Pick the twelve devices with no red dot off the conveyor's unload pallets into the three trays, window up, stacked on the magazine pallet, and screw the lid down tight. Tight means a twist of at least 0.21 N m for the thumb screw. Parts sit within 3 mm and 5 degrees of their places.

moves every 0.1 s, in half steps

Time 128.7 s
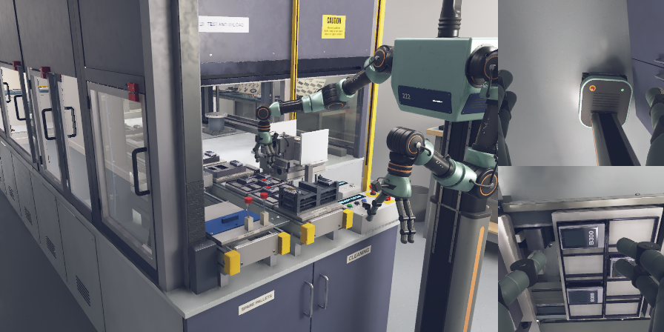C516 R517636733500600500561500421069t500456645i512542646m488542646e593558716 L592619516488599494461500592126t500575645i512426647m488426647e665596547

hold
hold
hold
R502502498 L502504498
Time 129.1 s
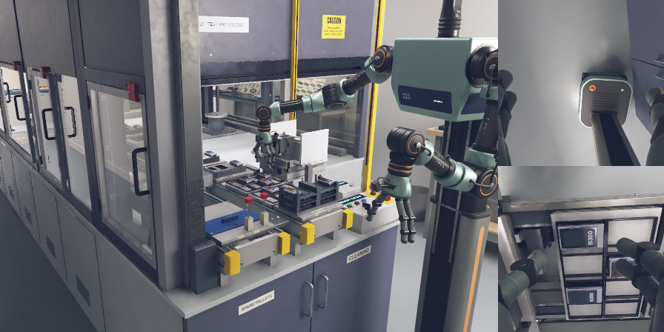C516 R517636733500600500561500421069t500456645i512542646m488542646e593558716 L592619516488599494461500592126t500575645i512426647m488426647e665596547

R502516498e497520497 L502518498e498518502
R502530498e498536500 L502532498e498536502
R502538498e500544502 L502538498e496544501
R502528498e500534500 L502530498e496534499
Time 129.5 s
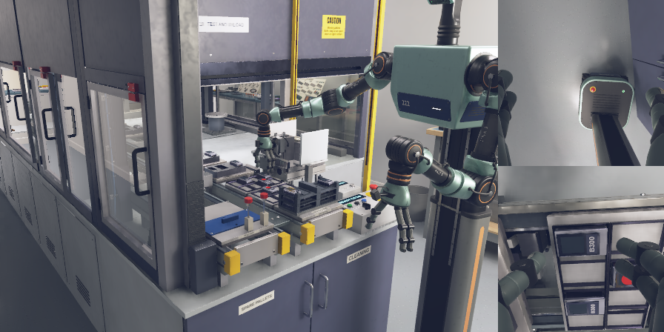C516 R517643733500600500561500421069t500456645i512542646m488542646e593564716 L592626516488599494461501592126t500575645i512426647m488426647e665602547

R504516499e498520500 L504518499e498520500
L504504499
hold
hold
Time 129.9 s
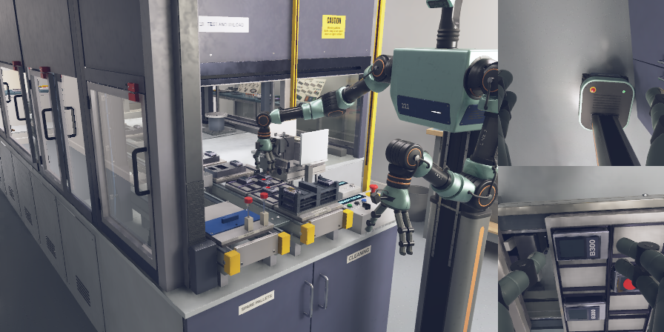C516 R517644733500600500561500421069t500456645i512542646m488542646e593566716 L592628516488599494461500592126t500575645i512426647m488426647e665605547

hold
R502510498
R504522499
R505528497
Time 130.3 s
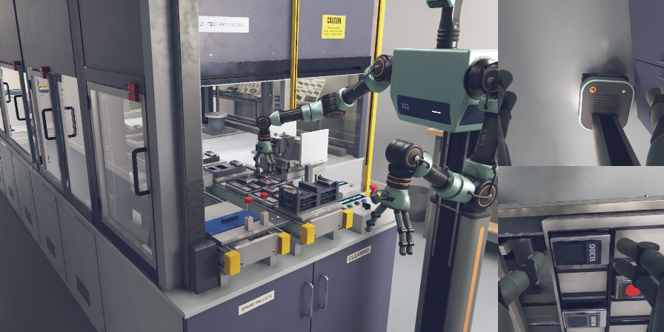C516 R518648733500600500561500421069t500456645i512542646m488542646e592568715 L592628516488599494461500592126t500575645i512426647m488426647e665605547

R502528498
R502518498
hold
hold
Rt500504500i500495500m500495500
